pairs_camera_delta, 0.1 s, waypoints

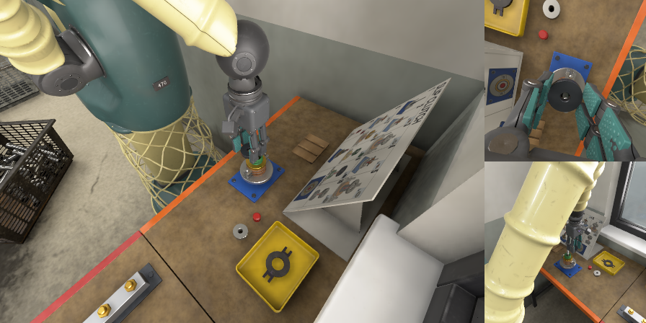R 17 -36 539, 7 61 79, -73 -50 46, 43. Base. Camera 588, -7 -61 -79

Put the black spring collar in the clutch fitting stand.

position x=+14 y=-21 z=+17 rotation rx=+0.2 ry=+0.1 rz=-0.1 grip=-6 | base forward=+1 left=+0 turn_left=+0.0
